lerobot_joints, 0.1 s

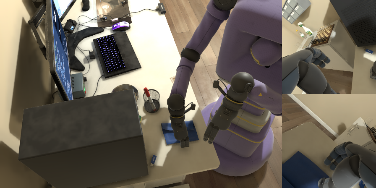R joints 25 16 -21 84 37 -66 -27, 519 -176 28, -3 -1 -100, 74 68 -3, 30, tips 17 17 105, 26 63 106, 7 63 106. L joints 53 -13 -45 88 -1 -105 46, 523 -58 266, 0 0 -100, -100 0 0, 83, tips 17 11 104, 26 -92 107, 7 -92 107. Torso joints 363. Camera 982 3 1095, -44 -37 -82, -57 82 -7
{"right_j1.pos": 24.9, "right_j2.pos": 16.1, "right_j3.pos": -20.7, "right_j4.pos": 83.8, "right_j5.pos": 37.2, "right_j6.pos": -65.5, "right_j7.pos": -26.8, "right_grip.pos": 36, "right_thumb_x.pos": 16.7, "right_thumb_y.pos": 17.4, "right_thumb_z.pos": 105.4, "right_index_x.pos": 26.3, "right_index_y.pos": 62.8, "right_index_z.pos": 106.4, "right_middle_x.pos": 7.2, "right_middle_y.pos": 62.8, "right_middle_z.pos": 106.4, "left_j1.pos": 53.0, "left_j2.pos": -12.8, "left_j3.pos": -44.9, "left_j4.pos": 87.8, "left_j5.pos": -1.3, "left_j6.pos": -104.6, "left_j7.pos": 46.0, "left_grip.pos": 100, "left_thumb_x.pos": 16.8, "left_thumb_y.pos": 10.8, "left_thumb_z.pos": 104.2, "left_index_x.pos": 26.3, "left_index_y.pos": -91.8, "left_index_z.pos": 106.6, "left_middle_x.pos": 7.2, "left_middle_y.pos": -91.8, "left_middle_z.pos": 106.6, "t1.pos": 362.8}

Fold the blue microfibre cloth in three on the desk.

{"right_j1.pos": 24.9, "right_j2.pos": 15.9, "right_j3.pos": -20.8, "right_j4.pos": 82.7, "right_j5.pos": 37.2, "right_j6.pos": -64.7, "right_j7.pos": -27.4, "right_grip.pos": 36, "right_thumb_x.pos": 16.8, "right_thumb_y.pos": 17.5, "right_thumb_z.pos": 105.4, "right_index_x.pos": 26.3, "right_index_y.pos": 62.9, "right_index_z.pos": 106.4, "right_middle_x.pos": 7.2, "right_middle_y.pos": 62.8, "right_middle_z.pos": 106.4, "left_j1.pos": 53.0, "left_j2.pos": -12.8, "left_j3.pos": -44.9, "left_j4.pos": 87.8, "left_j5.pos": -1.3, "left_j6.pos": -104.6, "left_j7.pos": 46.0, "left_grip.pos": 100, "left_thumb_x.pos": 16.8, "left_thumb_y.pos": 10.8, "left_thumb_z.pos": 104.2, "left_index_x.pos": 26.3, "left_index_y.pos": -91.8, "left_index_z.pos": 106.6, "left_middle_x.pos": 7.2, "left_middle_y.pos": -91.8, "left_middle_z.pos": 106.6, "t1.pos": 362.8}
